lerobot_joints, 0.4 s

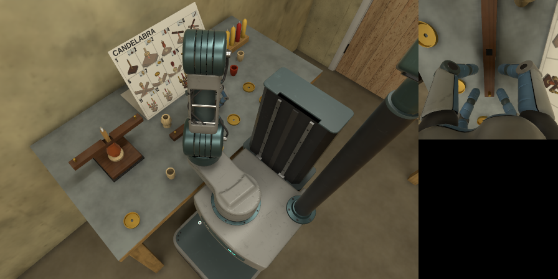R joints 97 42 5 132 0 43 -1, -168 -349 65, 1 0 -100, -74 -68 -1, 63, tips 0 -41 157, 41 0 158, 0 41 157, -40 0 158. Torso joints 595. Base. Camera 330 137 938, -37 -36 -86, -71 71 1
{"j1.pos": 97.2, "j2.pos": 41.6, "j3.pos": 5.3, "j4.pos": 132.5, "j5.pos": -0.5, "j6.pos": 42.5, "j7.pos": -0.9, "grip.pos": 39, "thumb_x.pos": 0.0, "thumb_y.pos": -40.7, "thumb_z.pos": 157.4, "index_x.pos": 40.7, "index_y.pos": 0.0, "index_z.pos": 157.7, "middle_x.pos": 0.0, "middle_y.pos": 40.8, "middle_z.pos": 157.3, "ring_x.pos": -40.5, "ring_y.pos": 0.0, "ring_z.pos": 157.6, "t1.pos": 594.7, "forward.pos": 0.0, "left.pos": 0.0, "turn_left.pos": 0.0}

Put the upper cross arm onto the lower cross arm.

{"j1.pos": 97.1, "j2.pos": 41.4, "j3.pos": 10.0, "j4.pos": 133.2, "j5.pos": -0.4, "j6.pos": 37.0, "j7.pos": -1.0, "grip.pos": 39, "thumb_x.pos": 0.0, "thumb_y.pos": -40.8, "thumb_z.pos": 157.4, "index_x.pos": 40.7, "index_y.pos": 0.0, "index_z.pos": 157.6, "middle_x.pos": 0.0, "middle_y.pos": 40.8, "middle_z.pos": 157.3, "ring_x.pos": -40.6, "ring_y.pos": 0.0, "ring_z.pos": 157.5, "t1.pos": 594.6, "forward.pos": 0.0, "left.pos": 0.0, "turn_left.pos": 0.0}
